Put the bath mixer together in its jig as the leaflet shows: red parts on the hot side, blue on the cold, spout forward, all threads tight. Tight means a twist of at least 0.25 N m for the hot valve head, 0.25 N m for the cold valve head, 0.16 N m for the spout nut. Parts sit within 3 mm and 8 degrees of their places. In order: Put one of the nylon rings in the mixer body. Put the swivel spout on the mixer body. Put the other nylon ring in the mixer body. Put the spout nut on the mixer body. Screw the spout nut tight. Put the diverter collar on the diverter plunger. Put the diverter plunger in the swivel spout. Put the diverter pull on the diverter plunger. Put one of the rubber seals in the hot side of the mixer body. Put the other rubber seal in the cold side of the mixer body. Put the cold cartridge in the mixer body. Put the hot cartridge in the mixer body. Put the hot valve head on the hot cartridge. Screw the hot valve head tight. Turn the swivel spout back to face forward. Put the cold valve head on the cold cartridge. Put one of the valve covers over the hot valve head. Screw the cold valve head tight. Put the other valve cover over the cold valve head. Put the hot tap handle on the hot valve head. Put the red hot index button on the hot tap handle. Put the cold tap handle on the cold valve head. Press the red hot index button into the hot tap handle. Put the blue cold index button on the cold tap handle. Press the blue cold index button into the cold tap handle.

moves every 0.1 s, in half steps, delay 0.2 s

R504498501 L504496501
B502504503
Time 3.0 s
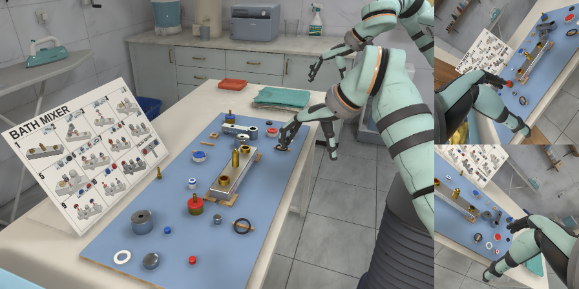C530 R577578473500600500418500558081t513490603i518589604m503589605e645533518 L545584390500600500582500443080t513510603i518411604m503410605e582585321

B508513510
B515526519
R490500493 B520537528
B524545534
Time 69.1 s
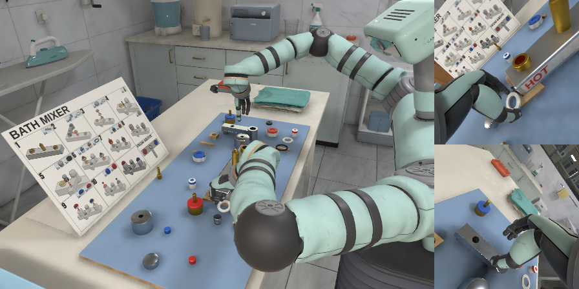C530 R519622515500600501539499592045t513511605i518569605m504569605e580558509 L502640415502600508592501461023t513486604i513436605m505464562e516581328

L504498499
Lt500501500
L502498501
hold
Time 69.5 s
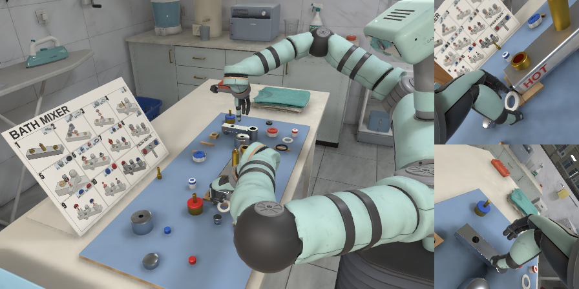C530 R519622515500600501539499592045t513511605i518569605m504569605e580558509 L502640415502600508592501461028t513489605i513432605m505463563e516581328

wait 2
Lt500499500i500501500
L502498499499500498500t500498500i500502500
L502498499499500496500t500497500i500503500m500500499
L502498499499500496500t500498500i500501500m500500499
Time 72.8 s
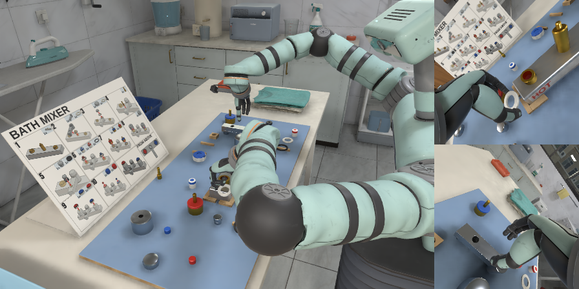C530 R519622515500600501539499592045t513511605i518569605m504569605e580558509 L503626419504600505591499460021t513484604i513436605m505463560e516573332

L521470571483508509500e490468597
L522470573485508510500
L522470575485508510500
L521472571483508509500
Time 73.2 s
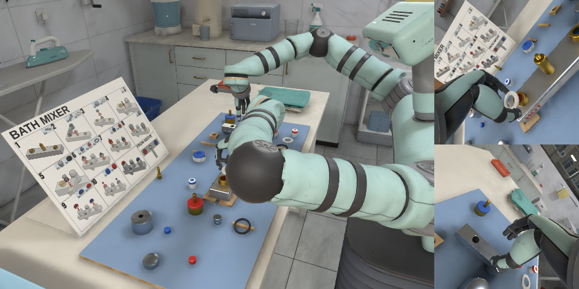C530 R519622515501600500539499592045t513511605i518569605m504569605e580559509 L506620434497600492589499454021t513484604i513436605m505463560e514567353

L521480564485508508500
L520488560492506506500
L517496549
L509506528
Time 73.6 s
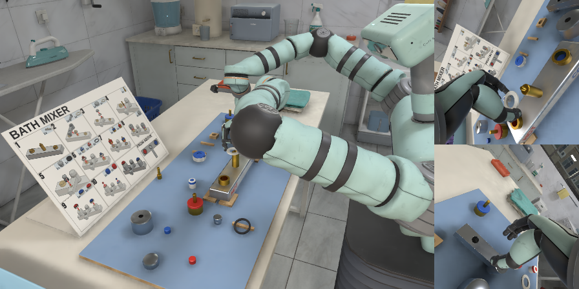C530 R519622515500600500539499592045t513511605i518569605m504569605e580559509 L510616449490598481587499450021t513484604i513436605m505463560e517562372

L502512507
L501512498
L501510496
L502506499
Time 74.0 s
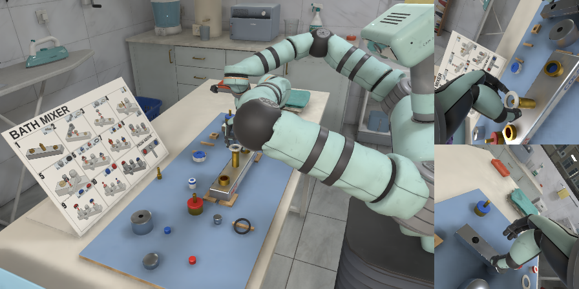C530 R519622515500600500539499592045t513511605i518569605m504569605e580559509 L511618453490598481586499450021t513484604i513436605m505463560e517563376

hold
hold
hold
hold
hold
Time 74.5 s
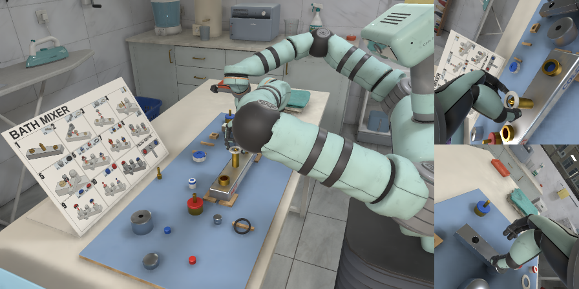C530 R519622515500600500539499592045t513511605i518569605m504569605e580559509 L511620453490598481586499450021t513484604i513436605m505463560e517564376

L501496496
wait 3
L502500499
hold
L502500499
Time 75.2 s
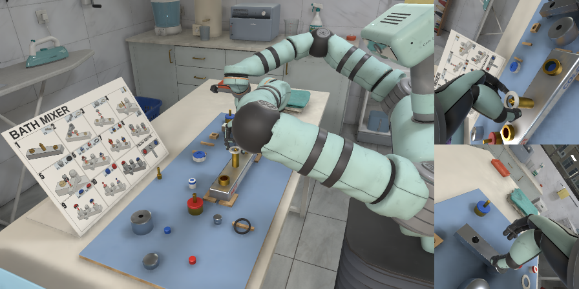C530 R519622515500600500539499592045t513511605i518569605m504569605e580559509 L511620453490598481586499450021t513484604i513436605m505463560e517564376

hold
L502500499
L502500499
L502500499
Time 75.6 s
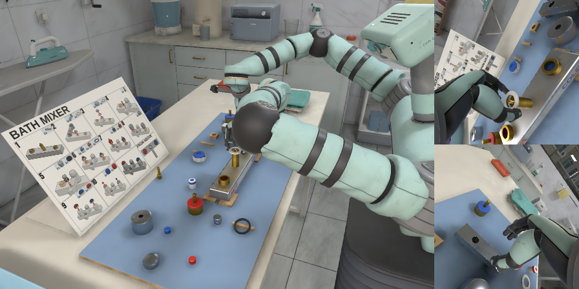C530 R519622515500600500539499592045t513511605i518569605m504569605e580559509 L511620453490598481586499450021t513484604i513436605m505463560e517565376

L502502499
L502502499
L502502499
L501504498
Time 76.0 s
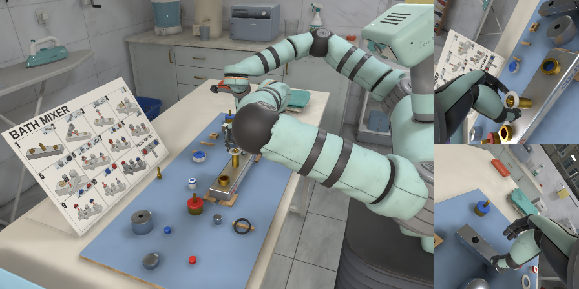C530 R519622515500600500539499592045t513511605i518569605m504569605e580559509 L511621453490598481586499450021t513484604i513436605m505463560e517565377

L501506498
L502506499
L502504499
L501502498
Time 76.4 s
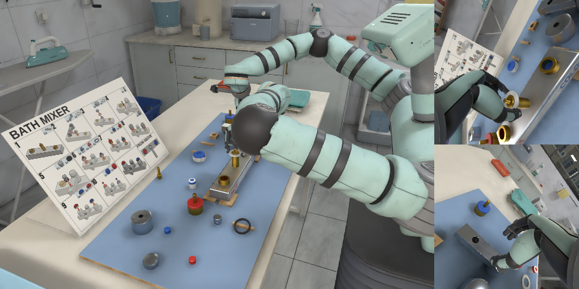C530 R519622515500600500539499592045t513511605i518569605m504569605e580559509 L511623453490598481586499450021t513484604i513436605m505463560e517566377

hold
hold
L502496499
Lt499498500m500500499
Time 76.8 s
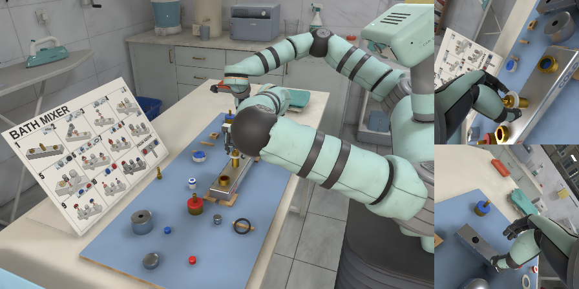C530 R519622515500600500539499592045t513511605i518569605m504569605e580559509 L511624453490598481586499450021t513484604i513436605m505463560e516567377

Lt500499500i500501500m500500499
Lt500501500i500499500m500500501
Lt500501500i500498500m500500501
Lt500502500i500498500
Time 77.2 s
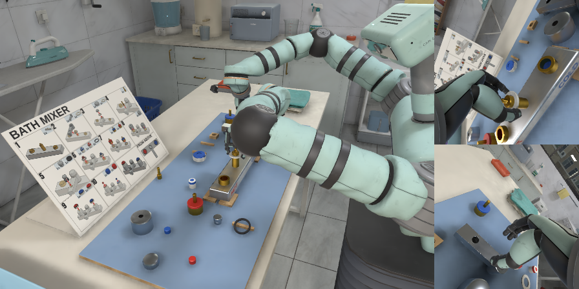C530 R519622515500600500539499592045t513511605i518569605m504569605e580559509 L511624453490598481586499450022t512484605i513436605m505463559e517567377

Lt500503500i500497500
Lt500507500i500495500
Lm500500501
Lm500500502
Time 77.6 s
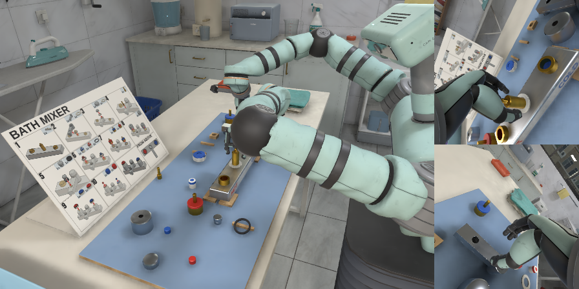C530 R519622515500600500539499592045t513511605i518569605m504569605e580559509 L511624453490598481586499450025t512486605i512434605m505463560e517567377

hold
hold
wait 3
R501510498 L502474499
R498524499 L503452497
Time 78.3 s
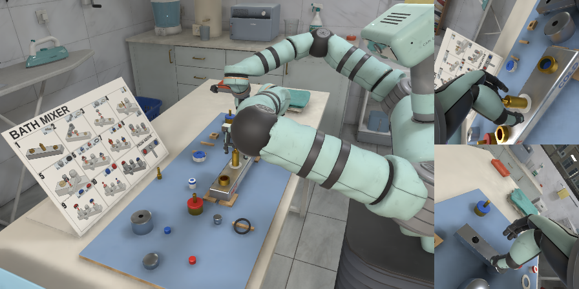C530 R519622515500600500539499592045t513511605i518569605m504569605e580559509 L511624453490598481586499450033t512492605i512430605m505463562e517567377

R500528500 L497446489
R501528498 L490450478i500499500
R499528498 L481462459502500499500
R498528499 L473470442505502497500
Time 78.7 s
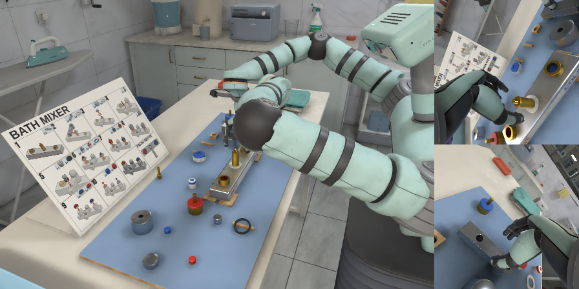C530 R518627516500600500539499592045t513511605i518569605m504569605e578562510 L510615452490598482586499450033t512492605i512430605m505463562e518561373

R501520498 L465476427505502497500
R502512499 L462482418506502495500t500501500i500499500
R502510499 L460486415506502495500
R502508499 L460488415503502497500
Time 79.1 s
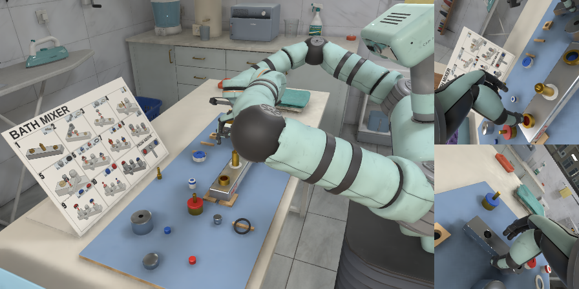C530 R518633516500600501539499592045t513511605i518569605m504569605e577565510 L505610440491598485586500449033t512492605i512429605m505463562e516561360

R502504499 L460486415503504497500
L460484415506504495500i500499500
L460484417506502495500
L459486419505502497500t500501500
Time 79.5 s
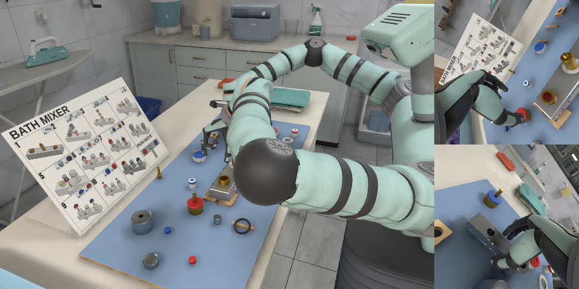C530 R518635516500600500539499592045t513511605i518569605m504569605e577566510 L496607422494599489584499446034t512493605i512428605m505463562e517564338

L459488419505502497500
L457488419505502497500i500499500
L457488419505502497500
L457486419505502497500t500501500
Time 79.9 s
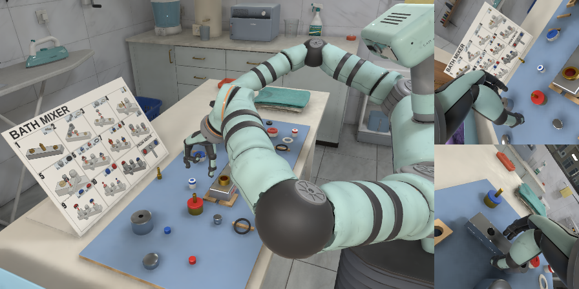C530 R518635516500600501539499592045t513511605i518569605m504569605e577567510 L486605403496600494583500445035t512494605i512428605m505463562e523568320

L457486419506502495500
L462486424505502497500
L479490452
L494494486500500500500
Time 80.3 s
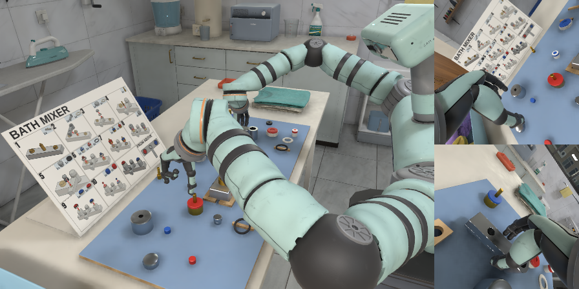C530 R518635515500600501539499592045t513511605i518569605m504569605e577567510 L476602385499600499582500443036t512494605i512427605m505463562e531570308

Lt501501500
L503496503
hold
hold
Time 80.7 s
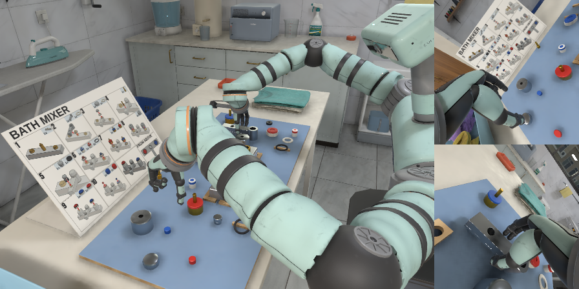C530 R517635516500600501539499592045t513511605i518569605m504569605e577567510 L473602379500600500582500442037t512495605i512427605m505463562e533570305

L504496501
L505496504
R504498501
hold
hold
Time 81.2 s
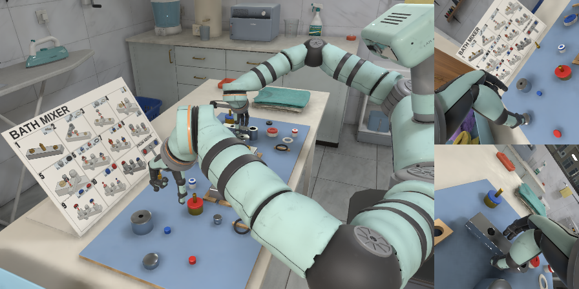C530 R518635516500600501539499592045t513511605i518569605m504569605e577567510 L473602379500600500582500443037t513495605i512427605m505463562e533570305

Rt500503500i500497500m500497500
Rt500505500i500495500m500495500
Ri500495500m500495500
Rt500504500i500495500m500495500
Rt500504500i500495500m500495500
Rt500504500i500495500m500495500
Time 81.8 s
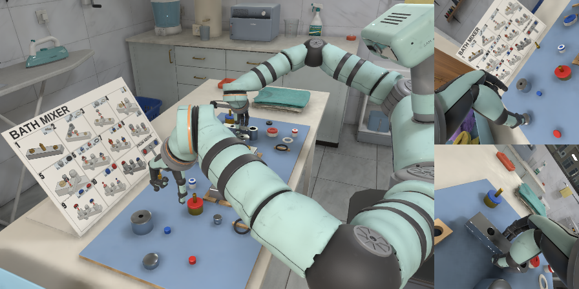C530 R518635515500600501539499592038t513514605i518564605m504565605e577567510 L473602379500600500582500443037t513495605i512427605m505463562e533570305

Rt500504500i500495500m500495500
Rt500504500i500495500m500495500
Rt500505500i500495500m500495500
Rt500506499i500496499m500498499
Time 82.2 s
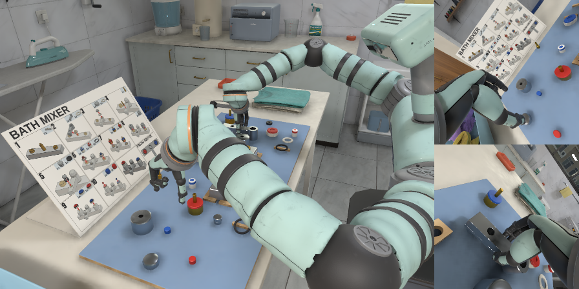C530 R518635516500600501539499592027t513519605i518558605m504558605e577567510 L473602379500600500582500443037t513495605i512427605m505463562e533570305

Rt501518494i500489496m500495497
Rt503530488i499482493m500491496
Rt503532486i499480492m500489496
Ri499479492m500488496
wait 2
R504484501t504531487
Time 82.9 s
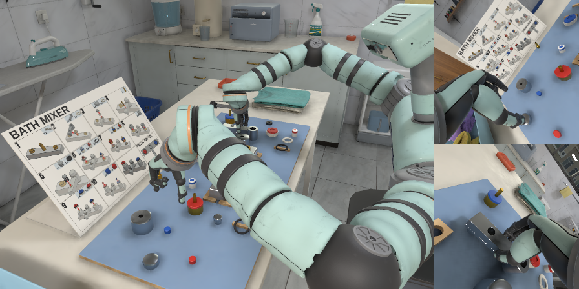C530 R518635515500600501539499592022t513522604i517556605m503557605e577567510 L473602379500600500582500443037t513495605i512427605m505463562e533570305

R504470501
R504456499500508500500
R504444499500516500500
R502442499500518500500
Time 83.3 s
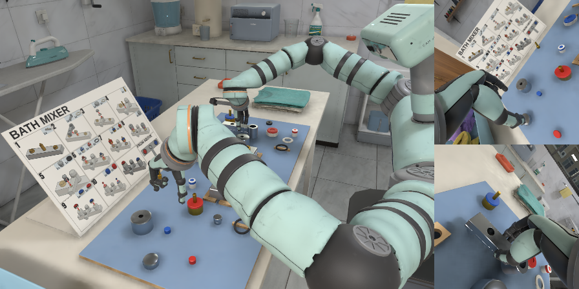C530 R518632516500600501540499592022t513522604i517556605m503556605e578565510 L473602379500600500582500443037t513495605i512427605m505463562e533570305

R502448494500520500500
R501458488500526500500
R505468483500532500500
R504474478500534500500
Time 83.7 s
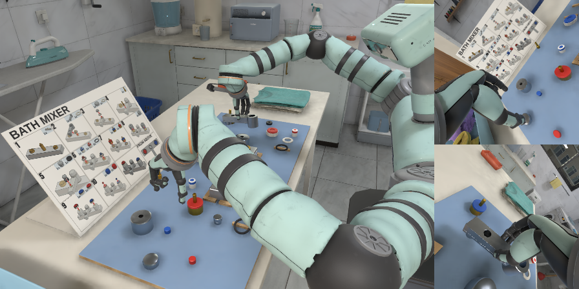C530 R518621515500600500554499584022t514522604i517556605m503556605e577559506 L473602379500600500582500443037t513495605i512427605m505463562e533570305

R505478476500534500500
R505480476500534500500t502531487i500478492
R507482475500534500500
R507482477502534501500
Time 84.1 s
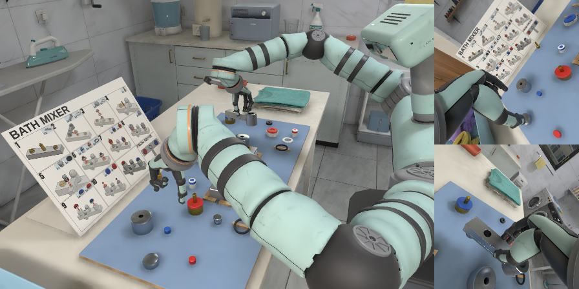C530 R518615509501600500576500565022t514522604i518556605m503556605e573558499 L473602379500600500582500443037t513495605i512427605m505463562e533570305

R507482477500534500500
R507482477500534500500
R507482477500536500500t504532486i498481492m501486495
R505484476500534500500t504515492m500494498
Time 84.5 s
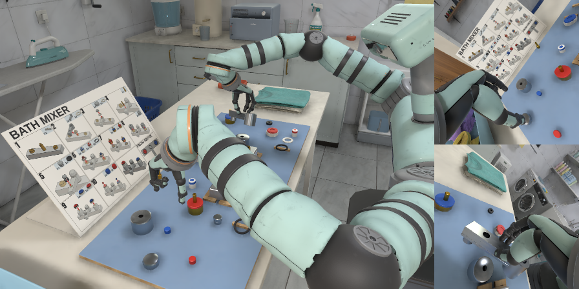C530 R519612504501600501590499543000t512539599i518543602m503548602e570558494 L473602379500600500582500443037t513495605i512427605m505463562e533570305

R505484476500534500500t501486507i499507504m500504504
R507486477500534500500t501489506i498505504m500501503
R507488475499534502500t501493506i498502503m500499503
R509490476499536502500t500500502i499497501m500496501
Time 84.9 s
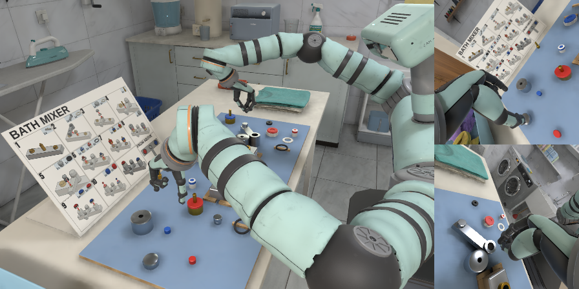C530 R519609498501600501598499517000t512535603i519547605m503548605e568558490 L473602379500600500582500443037t513495605i512427605m505463562e533570305

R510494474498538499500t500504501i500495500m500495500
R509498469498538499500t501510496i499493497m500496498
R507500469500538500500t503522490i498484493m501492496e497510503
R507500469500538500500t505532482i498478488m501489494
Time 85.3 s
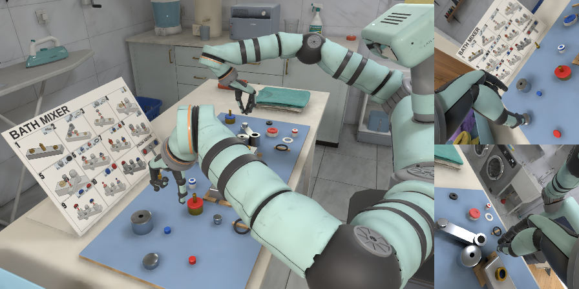C530 R519607493500600500600500492000t512535605i518544606m503544605e568558490 L473602379500600500582500443037t513495605i512427605m505463562e533570305

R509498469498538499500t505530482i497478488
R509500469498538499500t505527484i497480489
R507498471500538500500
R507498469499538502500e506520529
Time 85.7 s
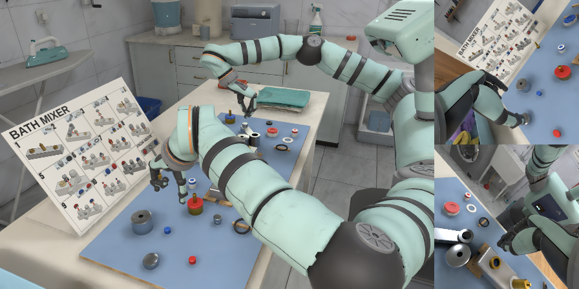C530 R520607486501600500593499464000t511543602i518539604m502541604e569560494 L473602379500600500582500443037t513495605i512427605m505463562e534569305

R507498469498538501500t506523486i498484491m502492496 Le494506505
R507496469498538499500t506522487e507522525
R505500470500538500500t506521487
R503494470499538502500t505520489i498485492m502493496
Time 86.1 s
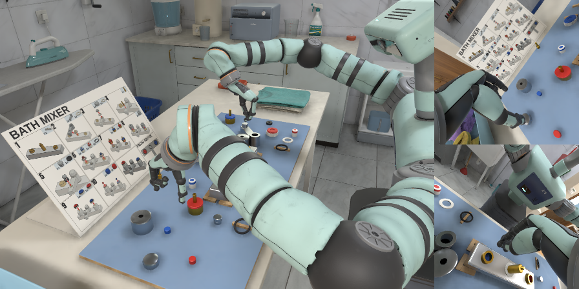C530 R521608478500600500579500439000t511543602i518539604m502541604e571565501 L474602379500600500582500443037t513495605i512427605m505463562e534569305

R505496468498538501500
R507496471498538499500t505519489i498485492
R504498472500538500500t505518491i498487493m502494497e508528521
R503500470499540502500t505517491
